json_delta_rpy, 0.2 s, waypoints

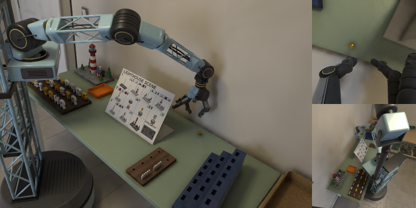R 907 -193 134, 2 4 -100, -77 64 2, 38, tips 0 -32 176, 30 122 160, 0 29 178, -30 125 157. Base. Camera 331 -1312 951, 24 81 -54, 97 -24 8

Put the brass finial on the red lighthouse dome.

{"arm": {"position": {"x": 22.8, "y": -34.5, "z": -36.2}, "rotation": {"roll": -1.7, "pitch": 0.6, "yaw": -0.5}, "grip": 0.26, "thumb": {"thumb_x": 0.0, "thumb_y": 0.3, "thumb_z": 0.1}, "index": {"index_x": 0.0, "index_y": 4.3, "index_z": -4.2}, "middle": {"middle_x": 0.0, "middle_y": 0.4, "middle_z": 0.1}, "ring": {"ring_x": 0.0, "ring_y": 0.7, "ring_z": 0.1}}, "base": {"forward": 0.0, "left": 0.1, "turn_left": 0.0}}
